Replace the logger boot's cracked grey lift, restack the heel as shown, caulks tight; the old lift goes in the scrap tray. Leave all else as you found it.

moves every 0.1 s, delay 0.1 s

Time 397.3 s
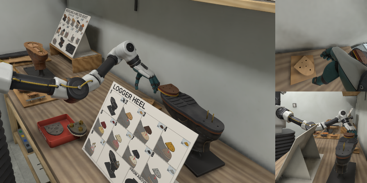C526 R519636528500600500599500485078t515500625i521593626m504594626r488595622l472596607e441616478

R498516499e505522498
R499511498e505519499
R499504498501500500500e504511500
hold
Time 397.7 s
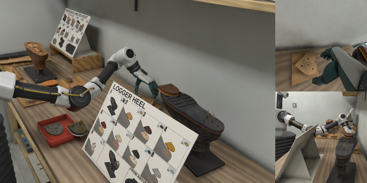C526 R519643528500600500599500485078t515500625i521593626m504594626r488595622l472596607e443625477

R498496498
R498498498
hold
hold
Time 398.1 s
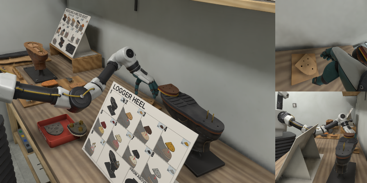C526 R519642528500600501599500485078t515500625i521593626m504594626r488595622l472596607e444626476

R500503502500501500500t500494500i500506500m500505500r500505500l500504498
R501506504500503500500
R502512510500506499500
R503517515500509499500
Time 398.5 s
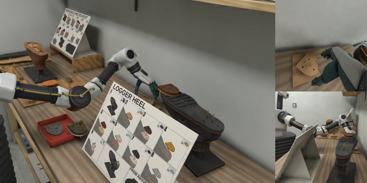C526 R519644530500600501598501482089t515495625i521599626m504598626r488599622l472599605e443626479

R504521519499510499500
R504521518499509499500
R501520512
R499517504500502499500
